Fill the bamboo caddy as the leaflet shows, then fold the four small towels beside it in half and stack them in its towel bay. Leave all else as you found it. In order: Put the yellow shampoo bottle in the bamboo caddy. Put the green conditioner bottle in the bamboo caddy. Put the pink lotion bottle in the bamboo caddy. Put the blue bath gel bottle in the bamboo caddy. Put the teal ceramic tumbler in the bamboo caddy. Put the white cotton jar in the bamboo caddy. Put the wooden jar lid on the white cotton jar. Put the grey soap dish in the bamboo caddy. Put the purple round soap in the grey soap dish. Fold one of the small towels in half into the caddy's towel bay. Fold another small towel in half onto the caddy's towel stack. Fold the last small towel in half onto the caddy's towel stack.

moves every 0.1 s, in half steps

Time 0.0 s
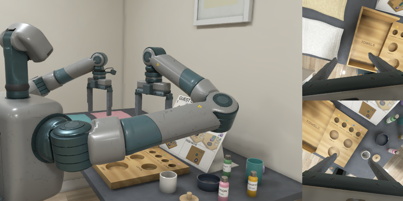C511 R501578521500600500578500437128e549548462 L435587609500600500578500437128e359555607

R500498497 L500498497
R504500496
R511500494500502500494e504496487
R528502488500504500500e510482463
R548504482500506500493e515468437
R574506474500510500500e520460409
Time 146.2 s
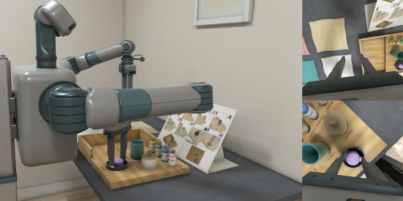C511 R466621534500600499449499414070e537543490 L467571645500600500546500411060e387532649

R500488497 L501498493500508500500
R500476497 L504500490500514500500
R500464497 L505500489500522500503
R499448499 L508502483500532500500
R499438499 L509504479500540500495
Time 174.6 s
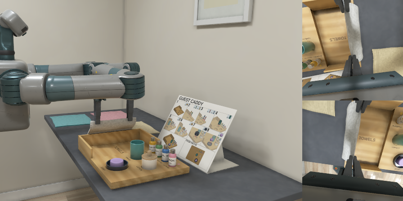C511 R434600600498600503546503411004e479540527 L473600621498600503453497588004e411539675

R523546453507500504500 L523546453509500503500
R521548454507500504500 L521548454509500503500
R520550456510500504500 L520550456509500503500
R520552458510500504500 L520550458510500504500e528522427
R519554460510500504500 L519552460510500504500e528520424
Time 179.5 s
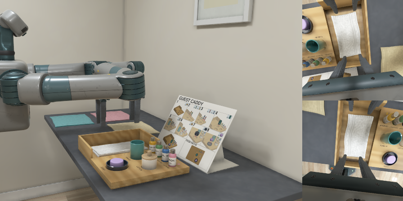C511 R440595590501600499546499411049e479537515 L479595610500600500454500589049e416536664

R476466540 L476466540
R482476527 L482474527
R489484517501500501505 L489484517500500500506
hold
R494496503500498500497 L496496504500500500496
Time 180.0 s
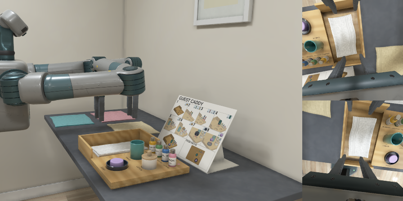C511 R437591595500600500546500411054e479534522 L477591615500600500454500589055e413534670

hold
R497498500500500500500
R497498500
hold
hold
hold
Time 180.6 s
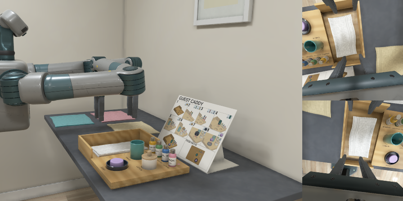C511 R437591595500600500546500411051e479534522 L477591615500600500454500589052e413534670

hold
R496498504
hold
hold
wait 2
B500501499
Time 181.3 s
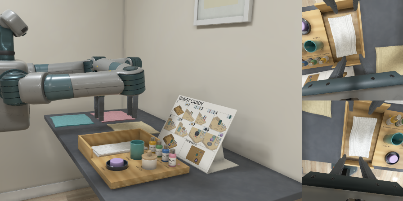C511 R437591595500600500546500411051e479534523 L477591615500600500454500589052e413534670

B503507492
B509520478
L497498503 B516534462
R497500509 B521545449
B524551441
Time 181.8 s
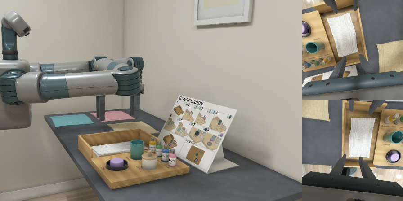C511 R439591598500600500537500407051e473534522 L480591614500600500463500593052e423534675

B526554438
B525552440
B522546446
B517536458
B511524473
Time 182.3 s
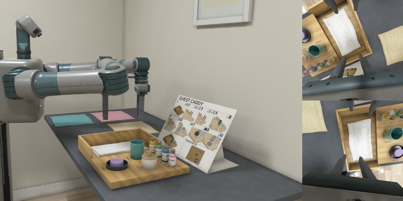C511 R443591603500600500519500402051e462534522 L487591611500600500481500598052e443534682

hold
hold
hold
hold
hold
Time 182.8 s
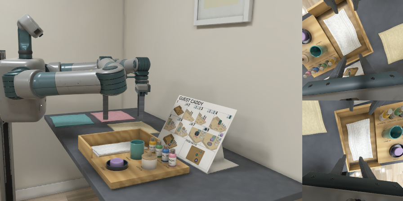C511 R444591603500600500516500401051e461534521 L488591609500600501484499599052e445534682

hold
hold
hold
hold
hold
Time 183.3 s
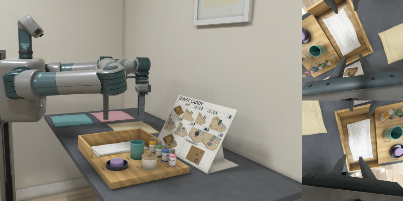C511 R444591603500600500516500401051e461534522 L488591610500600500484500599052e445534682

hold
R497498509 L497498511
R498500517500498500500 L496500521500498500500
R499500533500494500500 L497500541500494500500
R501502551500490500500 L497502564500490500500
R503504572500488500500 L497502591500488500500
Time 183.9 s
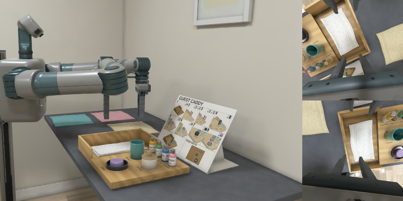C511 R444592607500600500519500402051e462534526 L488592615500600501481499598052e444535687

R504504589500486500500 L497504613500486500500
R506504602500484500500 L496504626500484500500e473508604
R506504605501482499500 L496506632500482500500e467508607
R506506605501482499500 L495506630500482500500e465504601
R504506603501482499500 L495506630500482500500
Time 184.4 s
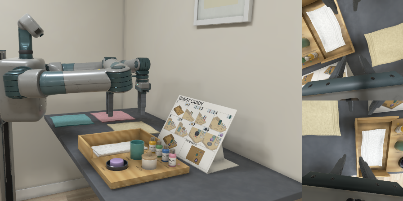C511 R446593627500600500530500404051e465535546 L488593640500600500470500595052e439536708

R506506602501482499500 L496506629500482500500
R507506603501482499500 L496504629500482500500
R507508603501482499500 L498508630500482500500
R507512603501482499500 L499512629500482500500
R508520604501486499500 L502520626501486501500
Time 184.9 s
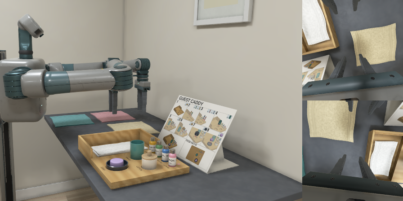C511 R448595649500600499542500409051e465536566 L488595667501600500458501591052e429539728

R510528606501490499500 L505526623501488501500e458514562
R513538609501494499500 L507538620
R516546611 L510546617
R516556611 L513554614
R516558609 L516556609
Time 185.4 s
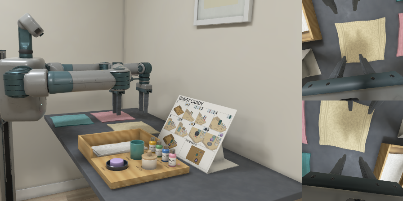C511 R451603671500600499546499411051e460540588 L490603692500600500454500589052e421543740

R514552596 L514552596
R512544580 L513542579
R507530556 L507530556
R504520537 L504518537
R503508517 L502508518
